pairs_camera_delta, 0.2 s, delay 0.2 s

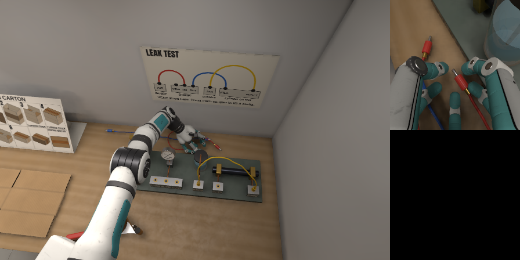R 20 85 1162, 61 59 52, -79 37 50, 42, tips 0 -29 147, 27 -9 146, 17 23 147, -17 23 147, -28 -9 147. Base. Camera 1069, 0 -53 -85

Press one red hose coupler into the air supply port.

position x=+8 y=+7 z=+7 rotation rx=+0.9 ry=+0.0 rz=+0.3 grip=+1 thumb thumb_x=+0 thumb_y=+0 thumb_z=+0 index index_x=+0 index_y=+0 index_z=+0 middle middle_x=+0 middle_y=+0 middle_z=+0 ring ring_x=+0 ring_y=+0 ring_z=+0 little little_x=+0 little_y=+0 little_z=+0 | base forward=+0 left=+0 turn_left=+0.0
